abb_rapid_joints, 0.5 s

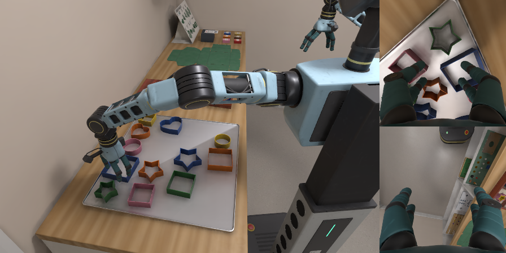R joints 96 30 -68 73 -93 115 133, 540 -179 1161, 0 0 -100, 0 100 0, 112, tips 19 -66 131, 19 66 131, -19 66 131, -19 -66 131. L joints 51 124 -103 67 -46 61 -33, 34 744 941, 1 -1 -100, 78 63 0, 64, tips 19 41 131, 19 -40 131, -19 -40 131, -19 40 131. Torso joints 729. Base. Camera -548 532 1589, 78 -6 -63, -8 -100 0
T_ROB_R: MoveAbsJ [95.8,29.7,-67.8,72.6,-92.7,115.3,133.3], vmax, fine, tool0;
T_ROB_R: g_MoveTo 111.7;
T_ROB_R: Set_thumb [18.6,-65.9,131.2];
T_ROB_R: Set_index [18.6,65.7,131.2];
T_ROB_R: Set_middle [-18.6,65.7,131.2];
T_ROB_R: Set_ring [-18.6,-65.7,131.2];
T_ROB_L: MoveAbsJ [50.7,124.1,-102.9,67.0,-46.3,61.1,-33.0], vmax, fine, tool0;
T_ROB_L: g_MoveTo 64.3;
T_ROB_L: Set_thumb [19.0,40.5,130.9];
T_ROB_L: Set_index [18.6,-40.0,130.9];
T_ROB_L: Set_middle [-18.6,-40.3,130.9];
T_ROB_L: Set_ring [-18.6,40.0,130.9];
Set_torso [728.7];
Set_base [0.0,0.0,0.0];

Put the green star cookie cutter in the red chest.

T_ROB_R: MoveAbsJ [95.7,29.7,-67.8,72.5,-92.8,115.3,133.2], vmax, fine, tool0;
T_ROB_L: MoveAbsJ [65.2,113.1,-121.7,42.6,-39.1,64.9,-46.1], vmax, fine, tool0;
T_ROB_L: g_MoveTo 64.7;
T_ROB_L: Set_thumb [19.0,40.7,130.9];
T_ROB_L: Set_index [18.6,-40.3,130.9];
T_ROB_L: Set_middle [-18.6,-40.2,130.9];
Set_base [0.0,0.1,0.0];
